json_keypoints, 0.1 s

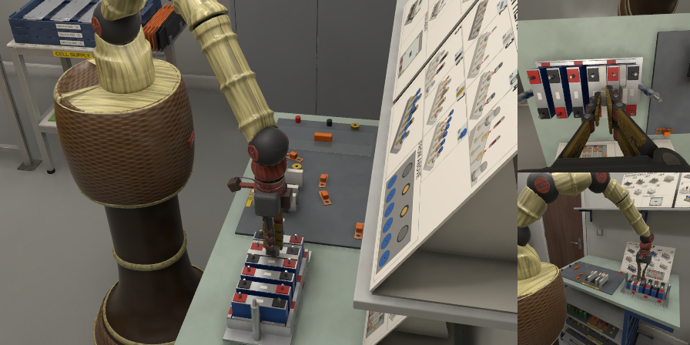R 517 -476 123, -1 0 -100, 6 100 0, 9. Base. Camera 706 -1544 1136, -16 79 -59, 99 16 -4
{"arm": {"points": [517.7, -476.0, 243.3, 515.9, -490.0, 123.3, 517.6, -461.2, 123.4]}, "base": [0.0, 0.0, 0.000]}

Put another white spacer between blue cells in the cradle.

{"arm": {"points": [517.9, -475.7, 233.3, 516.5, -485.6, 113.3, 517.7, -465.6, 113.3]}}
